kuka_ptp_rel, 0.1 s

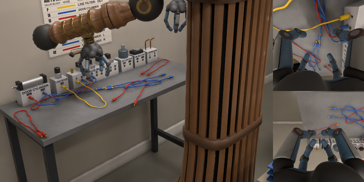R joints 83 78 -82 126 80 -98 -5, 542 -431 278, 11 1 -99, 70 71 9, 33, tips 0 -26 179, 26 0 179, 0 26 179, -26 0 179. L joints 38 73 -96 99 77 -82 -90, 661 96 107, -4 -11 -99, 88 47 -9, 121, tips 0 75 179, 66 0 179, 0 -65 179, -65 0 179. Torso joints 384. Base. Camera -835 1109 766, 69 -60 -40, -67 -74 -4

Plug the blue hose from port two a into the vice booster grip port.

R: PTP_REL {A1 0.01, A2 0.06, A3 0.12, A4 -0.03, A5 0.11, A6 -0.05, A7 -0.04}
R: GRIP(32.9)
L: PTP_REL {A1 -0.01, A2 0.48, A3 -0.37, A4 -0.11, A5 0.80, A6 0.99, A7 -1.77}
L: GRIP(101.2)
L: SET_thumb({thumb_x 0.0, thumb_y -4.2, thumb_z 0.0})
L: SET_index({index_x -3.6, index_y 0.0, index_z 0.0})
L: SET_middle({middle_x 0.0, middle_y 3.6, middle_z 0.0})
L: SET_ring({ring_x 3.6, ring_y 0.0, ring_z 0.0})
SET_torso({t1 -1.2})
